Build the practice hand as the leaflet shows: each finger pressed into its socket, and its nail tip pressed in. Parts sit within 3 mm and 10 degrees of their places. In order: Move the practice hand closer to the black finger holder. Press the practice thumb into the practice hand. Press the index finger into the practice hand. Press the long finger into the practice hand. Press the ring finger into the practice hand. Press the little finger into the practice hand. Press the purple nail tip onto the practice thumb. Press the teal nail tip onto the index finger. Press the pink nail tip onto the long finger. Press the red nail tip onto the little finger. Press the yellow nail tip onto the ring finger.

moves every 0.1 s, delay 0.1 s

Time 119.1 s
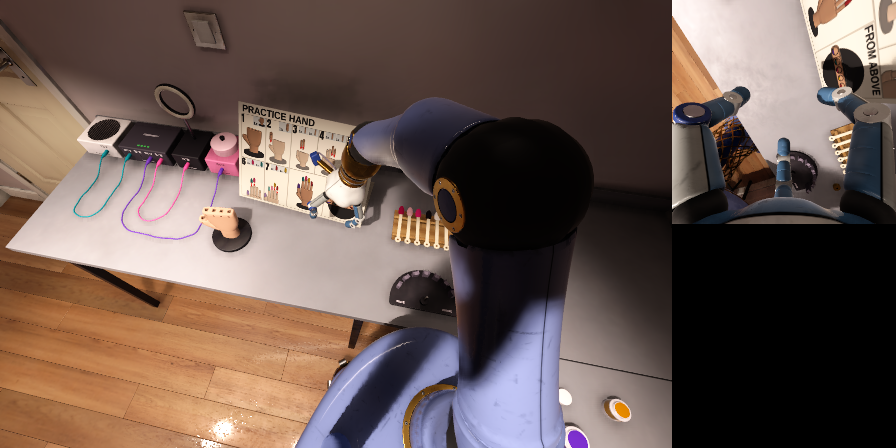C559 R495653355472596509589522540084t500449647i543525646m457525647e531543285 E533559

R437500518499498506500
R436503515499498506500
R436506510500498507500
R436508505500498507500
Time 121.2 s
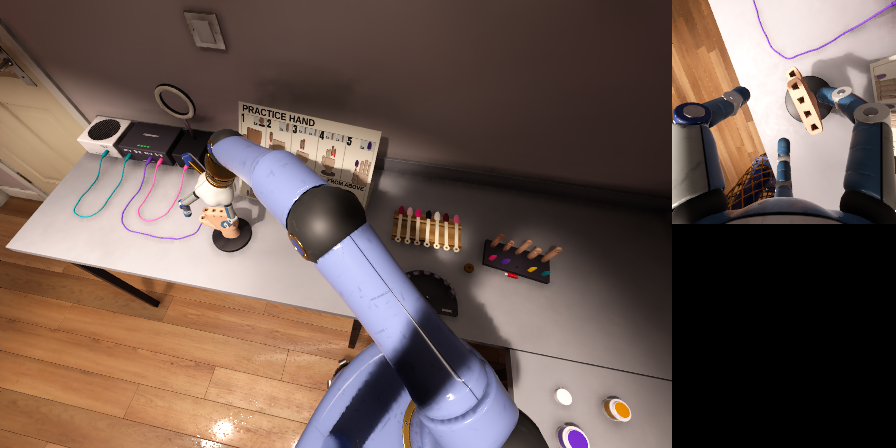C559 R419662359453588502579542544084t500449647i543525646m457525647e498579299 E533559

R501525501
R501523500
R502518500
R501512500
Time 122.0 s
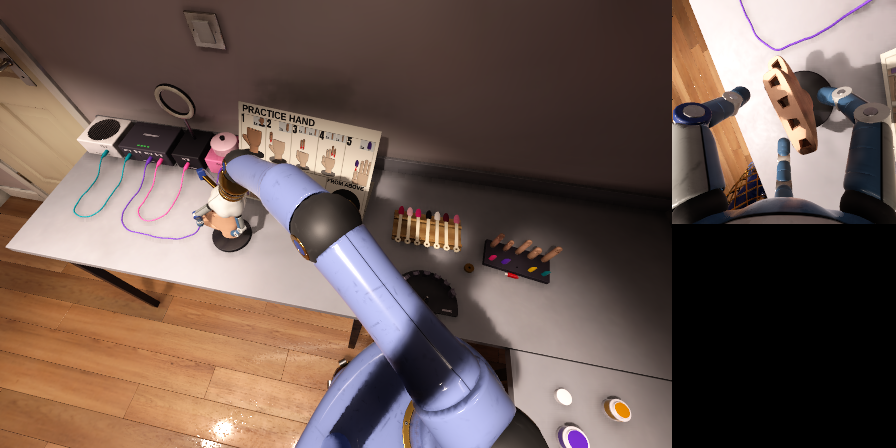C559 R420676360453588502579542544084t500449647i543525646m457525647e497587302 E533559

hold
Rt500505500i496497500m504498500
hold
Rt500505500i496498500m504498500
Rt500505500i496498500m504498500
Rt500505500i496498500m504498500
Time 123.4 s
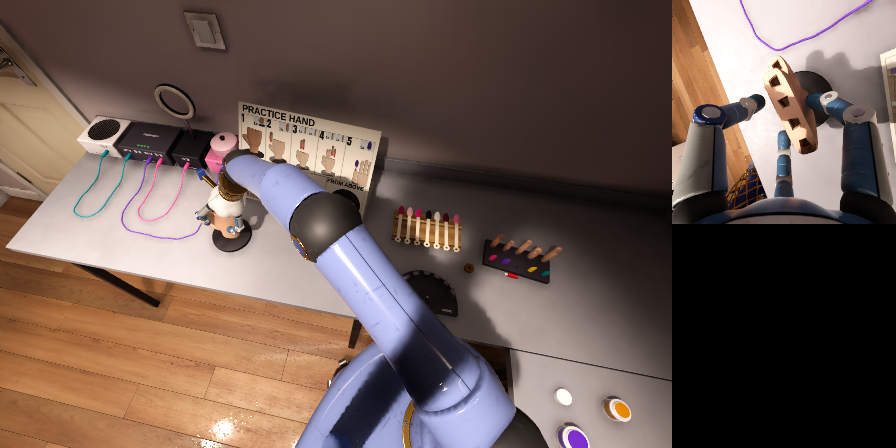C559 R420676360453588502579542544052t500468647i531518646m470518647e497587302 E533559

Rt500506500i501500500m504497500
Rt500506500i501500500m504498500
Rt500506500m505498500
Rt500506500m505498500
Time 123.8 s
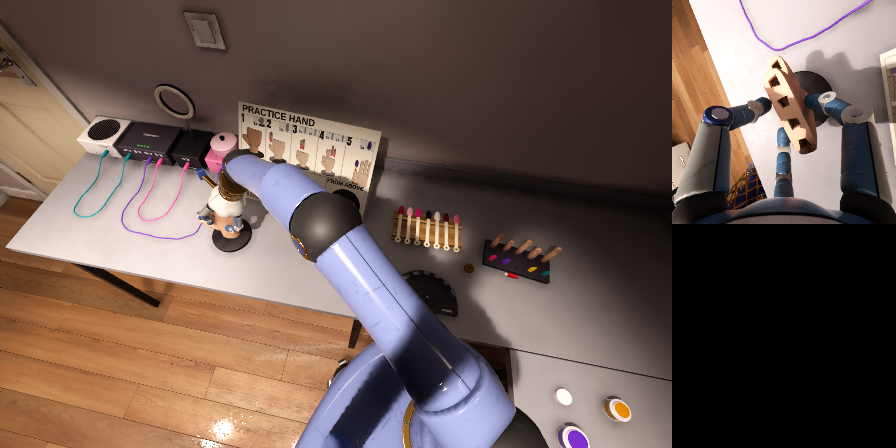C559 R420676360453588502579542544043t500476647i531518647m475514647e497587302 E533559

Rt500506500m504497500
Rt500506500m504497500
Rt500506500m504497500
Rt500506500m505498500
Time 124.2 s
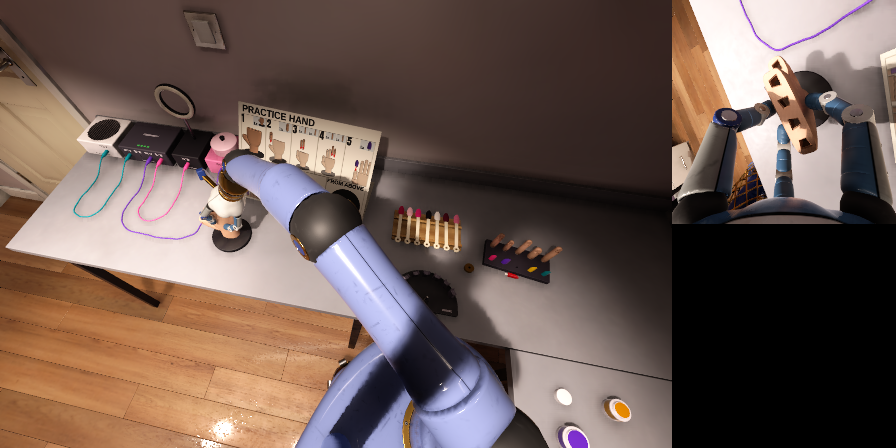C559 R420676360453588502579542544034t500484647i531518647m480511647e497587302 E533559

Rt500506500m505497500
Rt500506500m505497500
Rt500500499m505497500
Rt500499499m505497500
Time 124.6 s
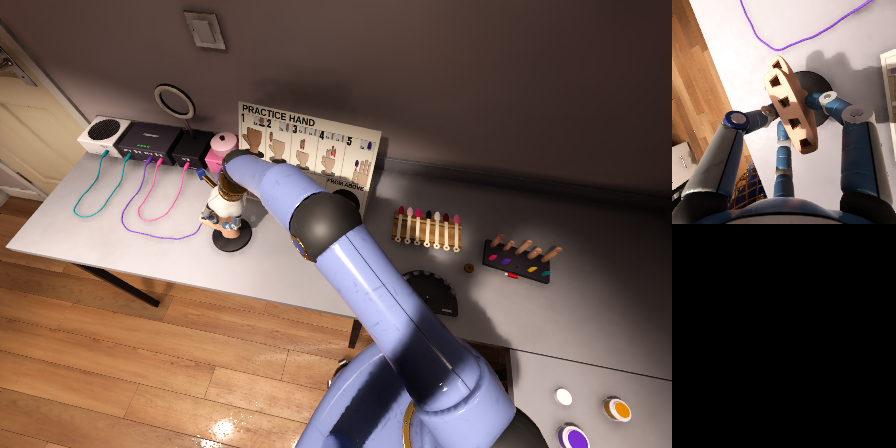C559 R420676360453588502579542544026t500490648i531518647m486508647e497587302 E533559

Rm505497500
Rm505497500
Rm506497500
Rm506497499
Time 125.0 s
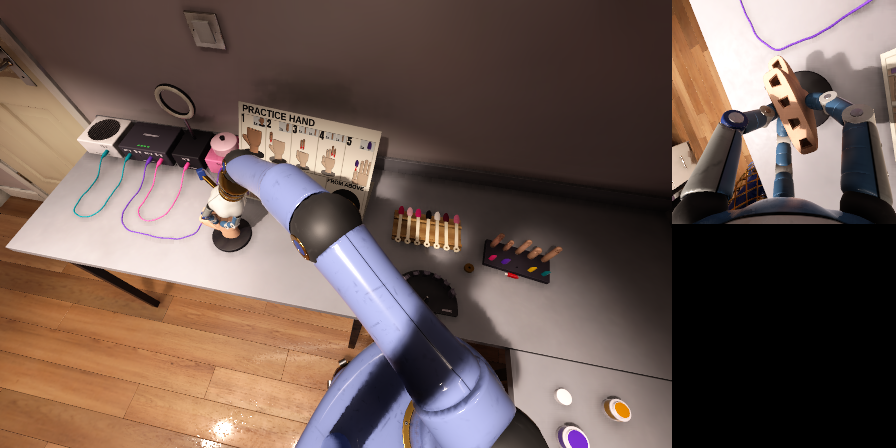C559 R420676360453588502579542544023t500489647i531518647m490505648e497587302 E533559

Rt500508496i489494497m511494493
Rt500515491i479489492m519490485
R500497500t500518489i474485488m523488481
R501492500m522490483
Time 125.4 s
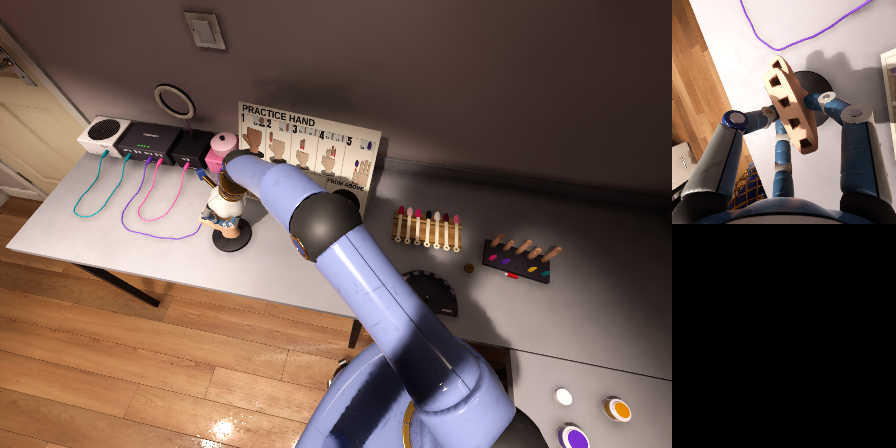C559 R420676360453588502579542544017t500491645i529517646m494502646e497587302 E533559

R501489500t500518489i474484487m523488481
R501485500t500519488i471482485m526486478
R501483499t500521486i469478482m528485474
R500485499t500522485i469476481m530484473
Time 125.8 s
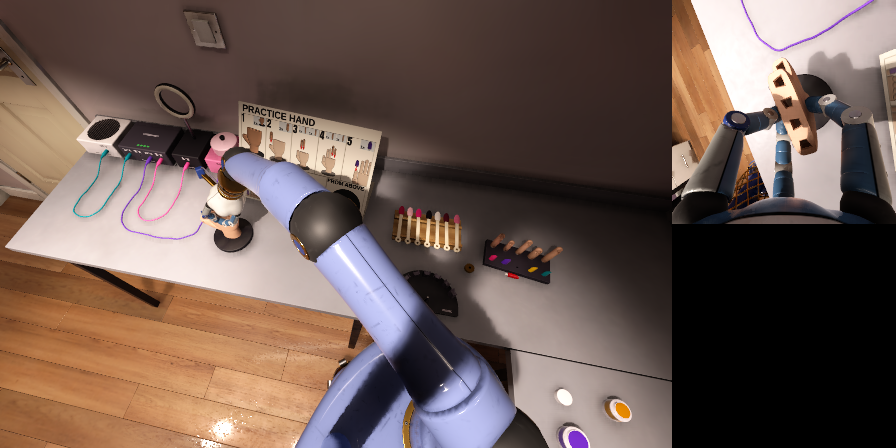C559 R420674360453588501579542544015t500494644i527520646m494502646e498586302 E533559

R501485499
Rm530484472
hold
hold
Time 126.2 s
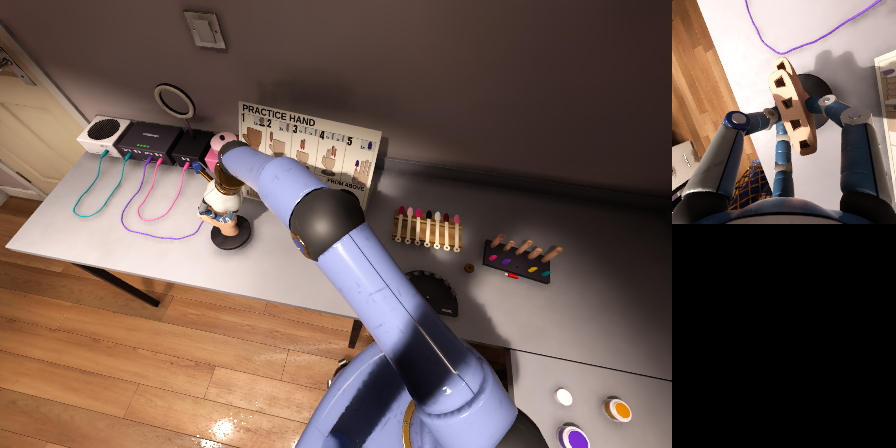C559 R420670360453588501579542544014t500494644i527520646m494502646e498583301 E533559

R501495500502500500500
hold
hold
R501495499
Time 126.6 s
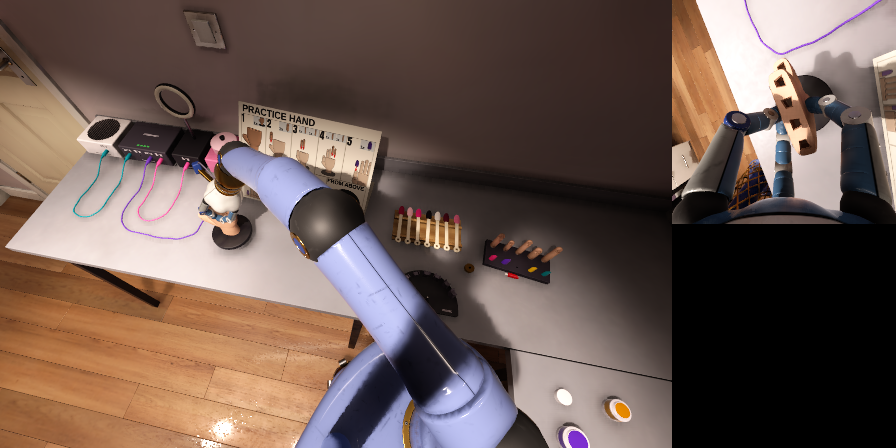C559 R420670360453588502579541545014t500494644i527520646m494502646e498583301 E533559

hold
hold
hold
R502494499
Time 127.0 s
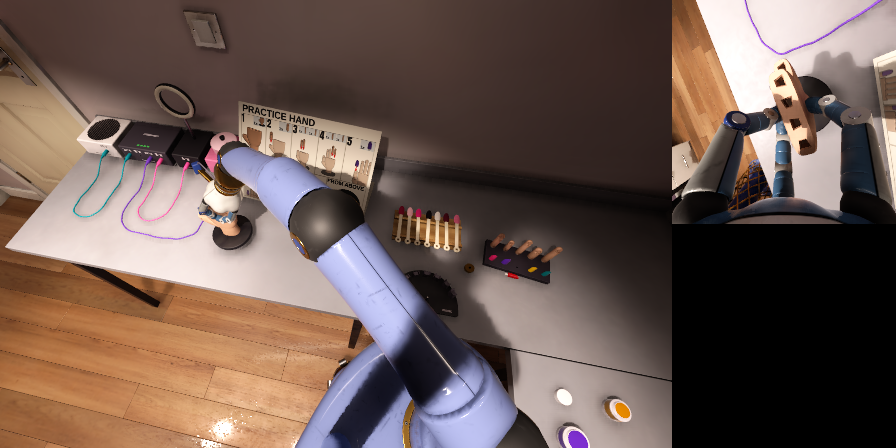C559 R420670360453588502579541544014t500494644i527520646m494502646e498583301 E533559

hold
hold
hold
R511495497
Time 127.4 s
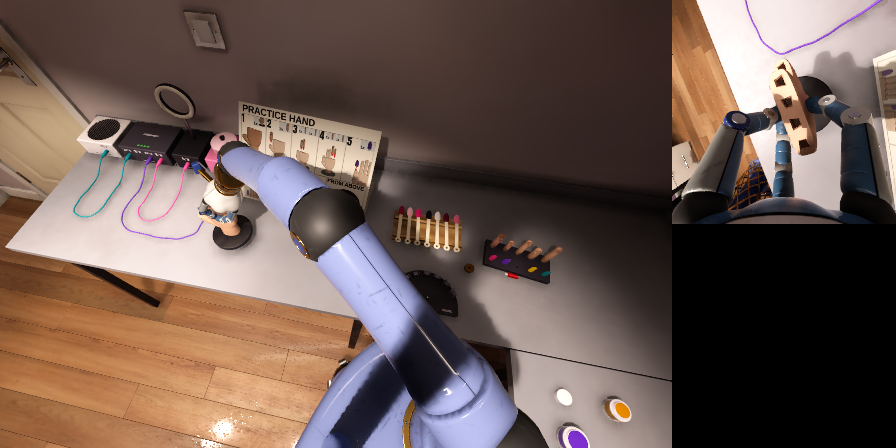C559 R420670360453588502579541544014t500494644i527520646m494502646e498582301 E533559

R521495494
R527494493
R529495492
R530496492
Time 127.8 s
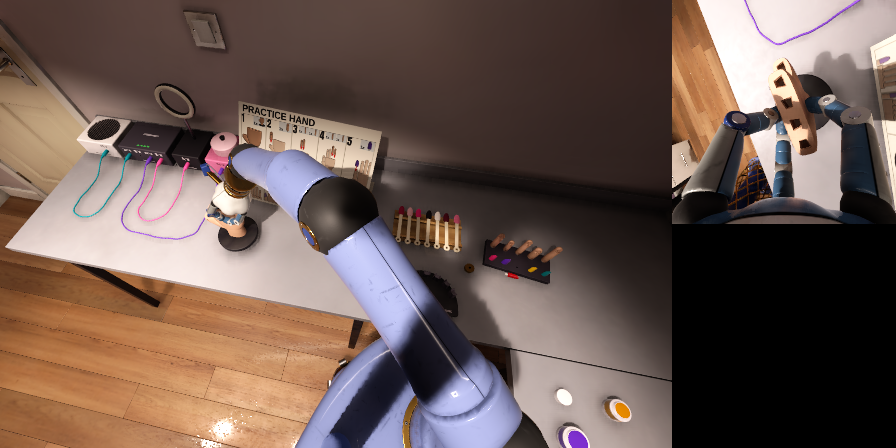C559 R427670358453588502579542544014t500494644i527520646m494502646e503576301 E533559

R530496492
R530495492
R530494491
R530495491
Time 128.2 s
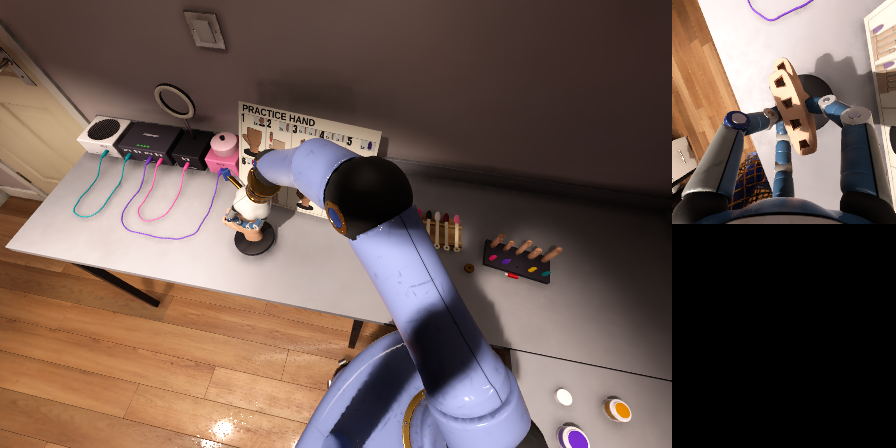C559 R440670355452588503579542544014t500494644i527520646m494502646e511567301 E533559

R530495491
R531496492
R530496492
R530496492500500500500
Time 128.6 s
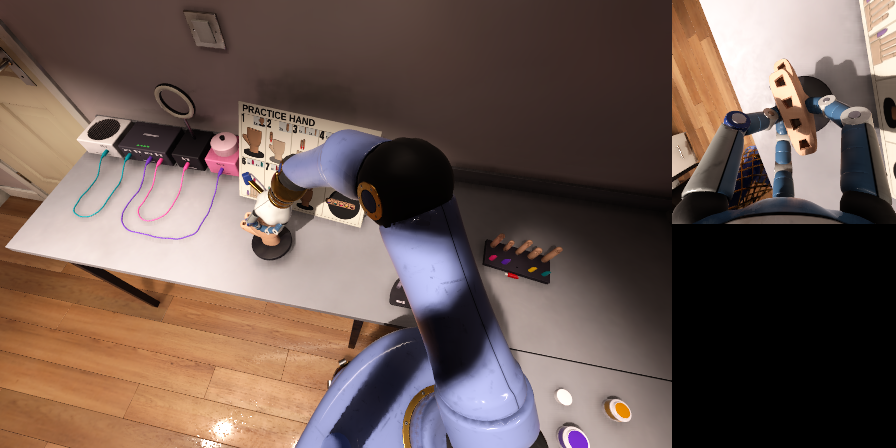C559 R453670351453588503579541545014t500494644i527520646m494502646e519561300 E533559

R529496491
R530495491
R530495492
R530495492
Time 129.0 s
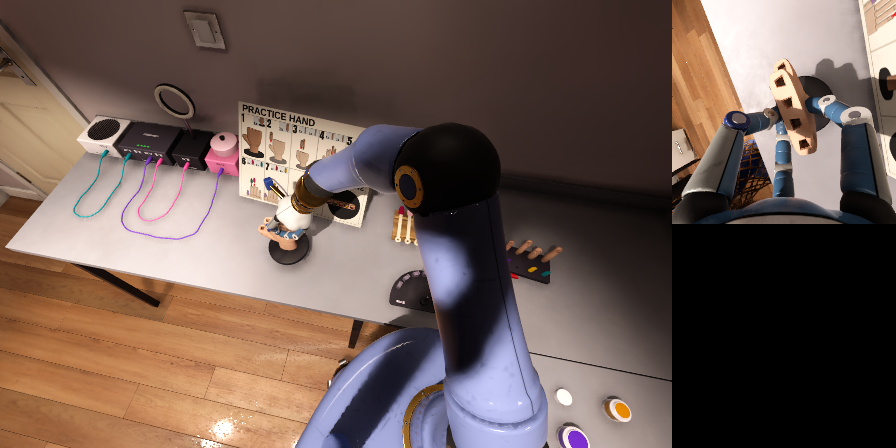C559 R465670348452588503579542544014t500494644i527520646m494502646e528556300 E533559

R530495492
R530495491
R529496491
R529496491
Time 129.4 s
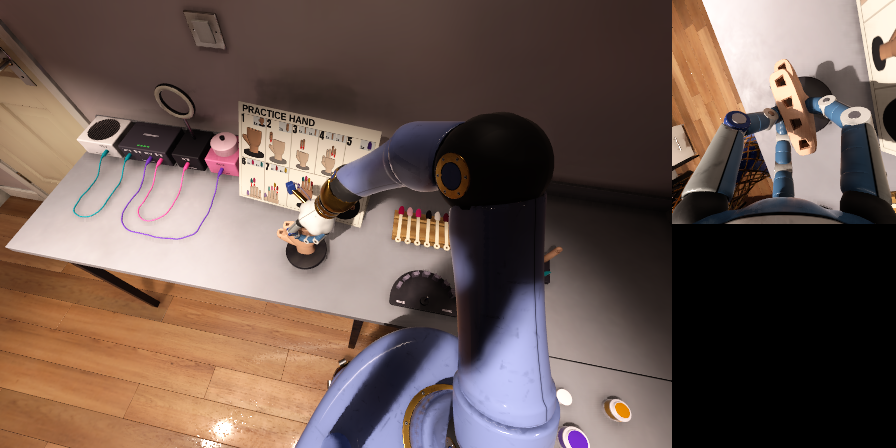C559 R478669345452588503579542544014t500494644i527520646m494502646e537552299 E533559

R530497491
R528498492
R524501493501500501500
R515503495501500502500
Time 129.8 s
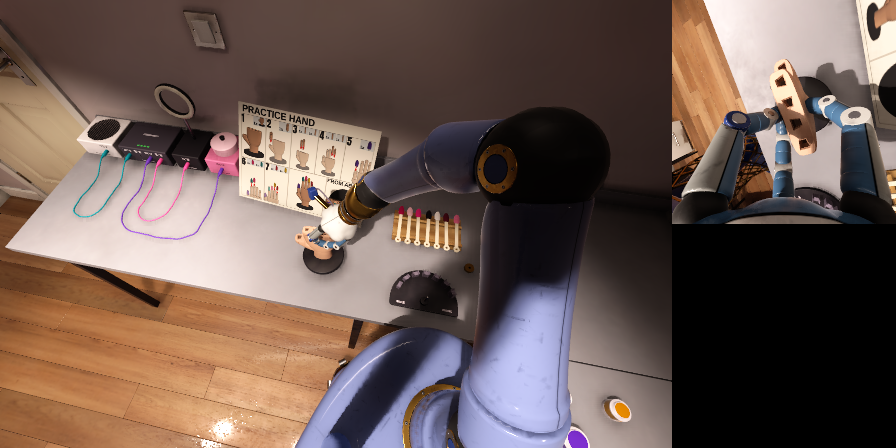C559 R491670342452588503579542544014t500494644i526520646m494502646e545550297 E533559

R508504497501500502500
R503503499502500502500
R502502499
R502499499501500501500e501502503
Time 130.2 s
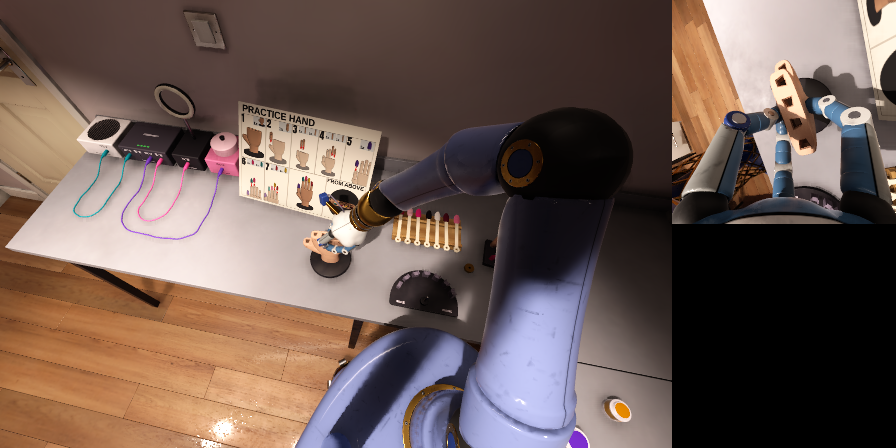C559 R495673340450586504578543545014t500494644i526520646m494502646e552551299 E533559

Re499500501
hold
hold
hold
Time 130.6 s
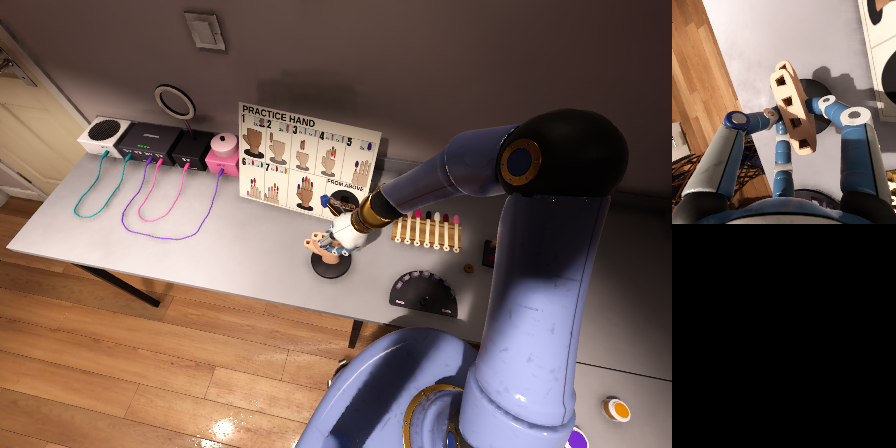C559 R495675340449586504578544545014t500494644i526520646m494502646e552553300 E533559

R502497499
R502499499501500501500
R502499499502500502500
R503500499
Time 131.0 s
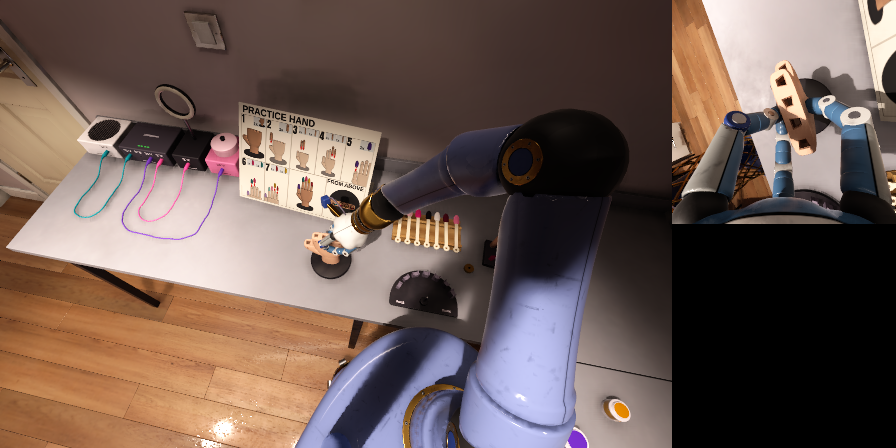C559 R495675340448586504577545545014t500494644i527518646m494502645e553553301 E533559

R503504500501500501500i468482482
R503505500
R503504500500500501500
R502504500501500501500i469480482
